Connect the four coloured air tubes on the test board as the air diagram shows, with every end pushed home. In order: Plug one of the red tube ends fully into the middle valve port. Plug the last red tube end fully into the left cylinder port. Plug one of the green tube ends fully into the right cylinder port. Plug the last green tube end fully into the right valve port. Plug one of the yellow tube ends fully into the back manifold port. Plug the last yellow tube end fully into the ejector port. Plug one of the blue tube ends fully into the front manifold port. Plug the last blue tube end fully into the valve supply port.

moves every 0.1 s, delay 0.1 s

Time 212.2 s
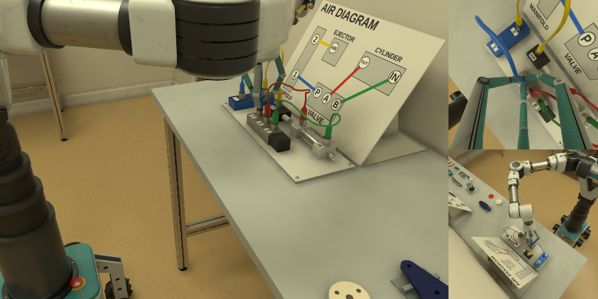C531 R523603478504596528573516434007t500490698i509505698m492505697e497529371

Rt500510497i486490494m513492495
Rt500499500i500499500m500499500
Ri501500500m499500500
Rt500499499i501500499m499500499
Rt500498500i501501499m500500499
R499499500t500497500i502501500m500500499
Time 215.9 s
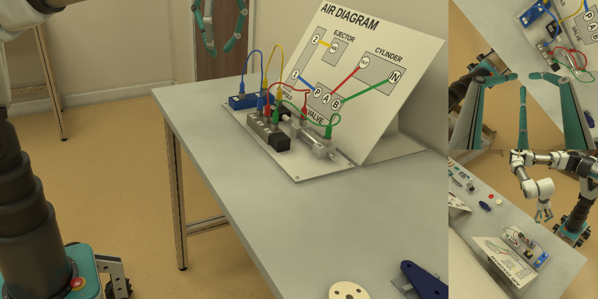C531 R497565463500600499573500432029t500479699i518511699m482510699e495504376

done
